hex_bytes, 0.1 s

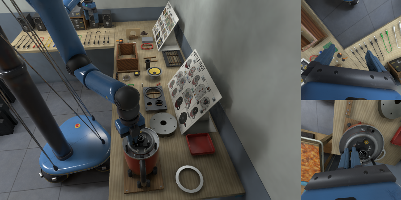R -71 623 410, 0 100 0, 86 0 51, 9. L -440 570 1437, 0 100 0, -80 0 60, 94. Base. Camera 841, 0 70 71, 100 0 0

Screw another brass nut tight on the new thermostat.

80B80380081C800814BE0800800800800800800000800800800
